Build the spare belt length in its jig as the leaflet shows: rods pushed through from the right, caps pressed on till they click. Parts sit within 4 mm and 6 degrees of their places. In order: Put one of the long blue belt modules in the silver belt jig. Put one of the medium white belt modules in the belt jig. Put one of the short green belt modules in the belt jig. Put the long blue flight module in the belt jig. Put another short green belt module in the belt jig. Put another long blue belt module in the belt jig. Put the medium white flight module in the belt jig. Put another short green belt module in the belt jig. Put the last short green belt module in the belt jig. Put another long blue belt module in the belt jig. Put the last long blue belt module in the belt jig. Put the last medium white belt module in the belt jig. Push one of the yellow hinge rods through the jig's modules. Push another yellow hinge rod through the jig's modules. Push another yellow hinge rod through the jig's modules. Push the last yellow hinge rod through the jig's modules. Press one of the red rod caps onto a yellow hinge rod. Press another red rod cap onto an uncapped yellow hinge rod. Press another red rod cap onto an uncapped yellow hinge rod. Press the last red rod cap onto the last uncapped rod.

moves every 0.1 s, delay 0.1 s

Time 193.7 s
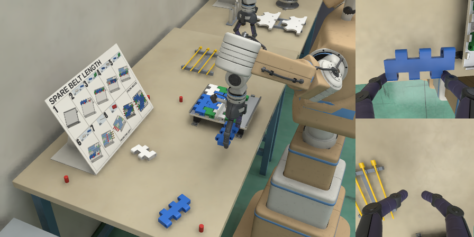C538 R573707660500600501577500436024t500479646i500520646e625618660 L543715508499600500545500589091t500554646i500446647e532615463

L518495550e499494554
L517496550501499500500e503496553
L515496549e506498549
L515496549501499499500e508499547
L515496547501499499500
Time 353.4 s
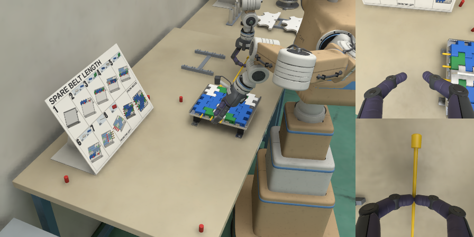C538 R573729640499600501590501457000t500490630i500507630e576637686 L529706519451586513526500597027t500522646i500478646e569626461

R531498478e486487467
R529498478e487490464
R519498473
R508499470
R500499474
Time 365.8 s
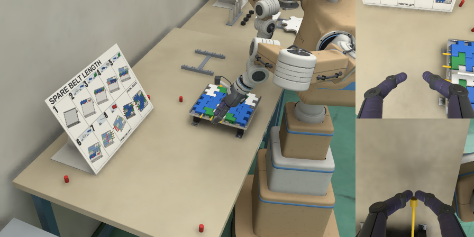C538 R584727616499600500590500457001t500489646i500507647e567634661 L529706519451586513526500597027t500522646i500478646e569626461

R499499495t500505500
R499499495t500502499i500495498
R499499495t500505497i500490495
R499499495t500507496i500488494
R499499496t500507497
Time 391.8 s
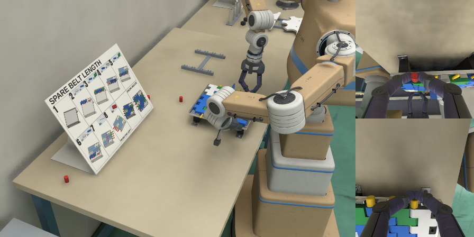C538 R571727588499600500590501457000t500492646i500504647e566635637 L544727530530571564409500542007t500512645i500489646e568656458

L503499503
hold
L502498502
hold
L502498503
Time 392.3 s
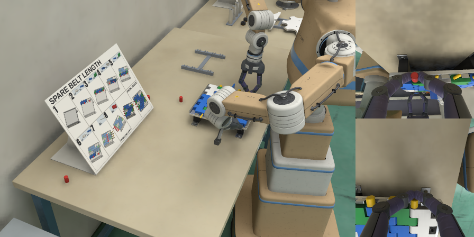C538 R571727588499600500590501457000t500492646i500504647e566635637 L544727531530571564409500542007t500512645i500489646e568656458

L502498503
L502498503
L502498503
hold
L502499503
L502499503
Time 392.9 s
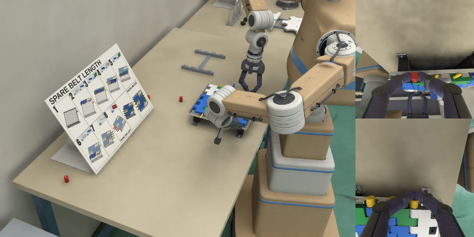C538 R571727588499600500590501457000t500492646i500504647e566635637 L545727532530571564409500542007t500512645i500489646e568656458

L502498504
L503498504
hold
L503499503
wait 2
L502499502
L502498501
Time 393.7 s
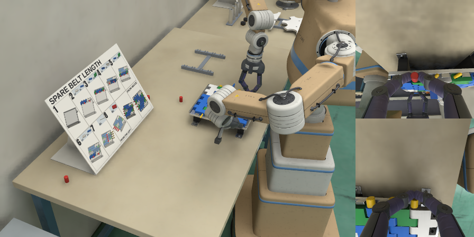C538 R571727588499600500590501457000t500492646i500504647e566635637 L545727532530571564409500542006t500512645i500489646e568656458

L501499500
L501499500
hold
L501498501
L500498501
hold
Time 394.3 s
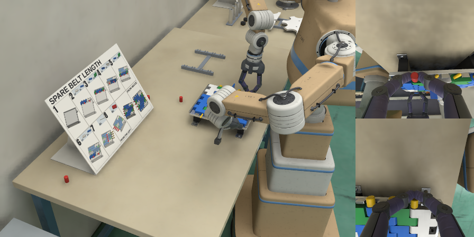C538 R571727588499600500590501457000t500492646i500504647e566635637 L545727531530571564409500542007t500512645i500489646e568656458

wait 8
L502499500
hold
hold
L501498500
hold
hold
hold
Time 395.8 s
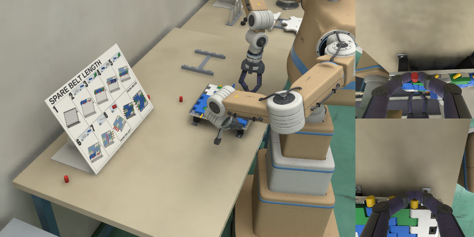C538 R571727588499600500590501457000t500492646i500504647e566635637 L544727531530571564409500542007t500512645i500489646e568656458

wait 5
Lt500490496i500515494
Lt500498499i500503499
Lt500502500i500498500
Lt500504500i500496500
Lt500504500i500496500
hold
Li500497500
Lt500501500
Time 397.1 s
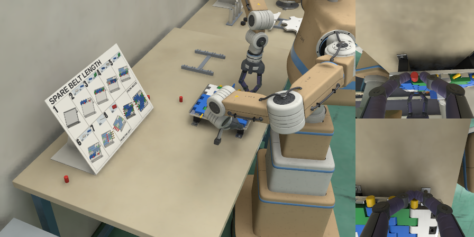C538 R571727588499600500590501457000t500492646i500504647e566635637 L544727531530571564409500542017t500517646i500484647e568656458

Lt500501500
Li500499500
Lt500501500
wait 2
R502498502 L497492494
R503498504 L492487488499500501500
R503498506 L487485491497503503500
R503499508t500506497i500491495 L485487498494506506500
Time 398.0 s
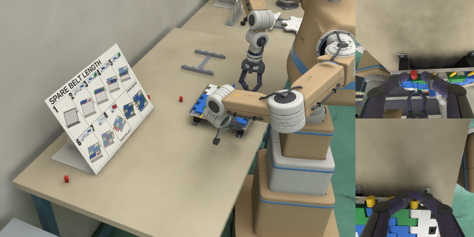C538 R571727588499600499590500457000t500492646i500504647e566635637 L542725528529571564409500542021t500519646i500482647e569654457

R500500509t500507497i500490495 L487490503492509509500
R497500508 L489493504490510510500
R495499506 L490494504490511511500
R494498505 L489494504490511511500
R494498505 L489493505490511511500
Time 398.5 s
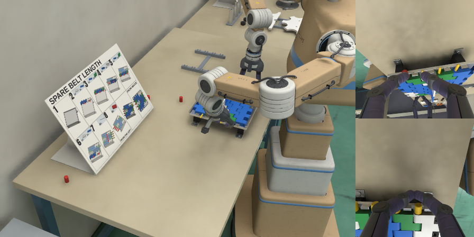C538 R570727592499600499590500457000t500493646i500504647e566635641 L535721528526583549417494555021t500519646i500482647e562648464

R494498505 L488492507490510510500e486481522
R494498505 L488492507490510510500e487478523
R494499505 L488491507490510511500
R494499504 L488492506490511511500
R494499503 L489493506490511511500e491483524
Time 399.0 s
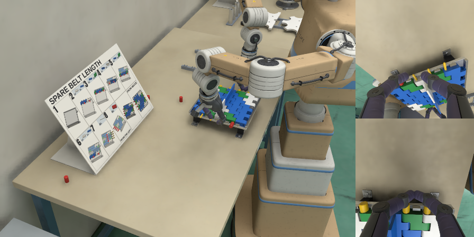C538 R566727594499600499590500457000t500493646i500504647e566634643 L528718531517594530430490571021t500519646i500482647e556638474

R493498501 L489493507490510511500e493481524
R493499499 L489493507490510511500e494482524
R496499497 L490494507490510511500
R498499497 L489494508490510511500
L490495508490511511500
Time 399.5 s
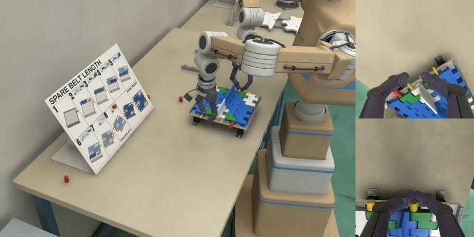C538 R562727594499600500590500457000t500493646i500504647e566634643 L521715533502599511447492584021t500519646i500482647e553630485

L491495509491511510500
L492495511491511511500
L493495512491511511500
L493495514495512510500
L492495515499514509500
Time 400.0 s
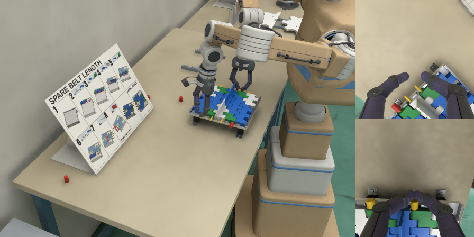C538 R562727593499600500590500457000t500493646i500504647e566634642 L516713538484599495465499594021t500519646i500482647e551626497

L492496517501515508500
L492496519501515508500
L494497521501516508500
L496497522501516508500
L496498523502516508500
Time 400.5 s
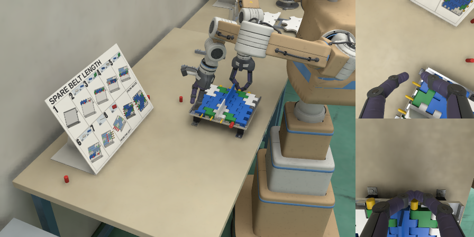C538 R562727593499600500590501457000t500493646i500504647e566634642 L511712547469595501492496600021t500519646i500482647e551625500

L495498523502516508500
L496499522501516508500
L496499522501516508500
L496499523502515508500
L496499523502515508500
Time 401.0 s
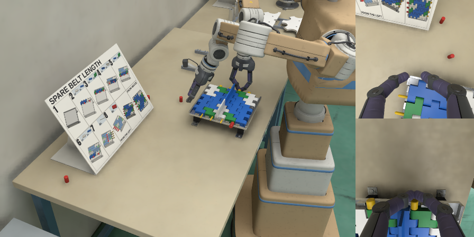C538 R562727593499600500590500457000t500493646i500504647e566634642 L508711557460591512518495598021t500519646i500482647e550626502

L496500523502516508500
L496501522501516508500
L497502520501516508500
L497504521502515508500
L496508527503513508500
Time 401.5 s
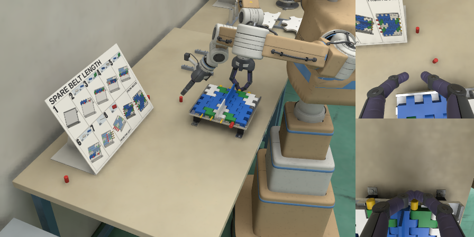C538 R562727593499600500590501457000t500493646i500504647e566634642 L505712570453584528548498588021t500519646i500482647e549629503

L496515534503510507500
L496524537504507506500
L495530536504506506500
L496527530504504505500
L498518521503503503500
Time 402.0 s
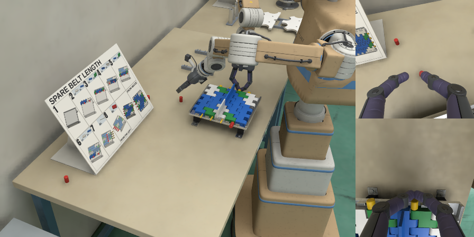C538 R562727593499600500590501457000t500493646i500504647e566634642 L502722587449576540562500578021t500519646i500482647e547640512

L501509511
hold
hold
L501498500
Lt500503500i500497500
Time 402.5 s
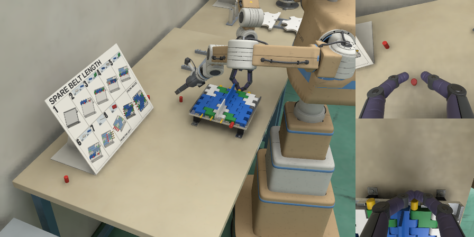C538 R562727593499600500590501457000t500493646i500504647e566634642 L501727593449574544564500577021t500519646i500482647e547645515

L501501499
L502503498
L502504498
L502504499
L502504499
L502504499
